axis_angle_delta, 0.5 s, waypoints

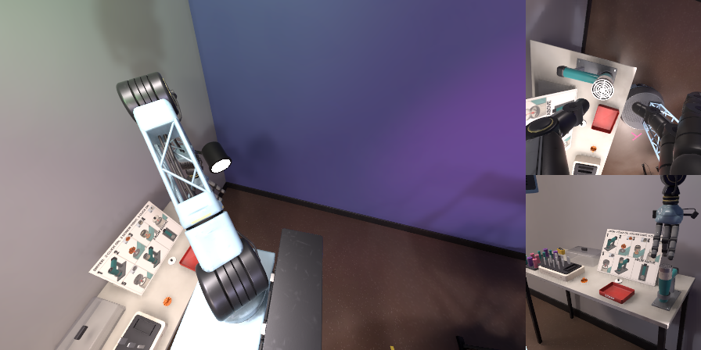R 458 -490 301, 0 0 -100, -99 -12 0, 73, tips 0 -54 176, 30 121 160, 0 43 177, -30 121 160. Camera -42 126 1235, 15 -67 -73, -98 -21 0

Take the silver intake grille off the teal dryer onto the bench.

position: 2.6 0.3 -1.5; rotation: 0.00 0.00 1.00 6.0; gripper: 7.4; thumb: 0.0 0.4 0.0; index: 0.0 0.5 -0.4; middle: 0.0 0.5 0.1; ring: 0.0 0.5 -0.4
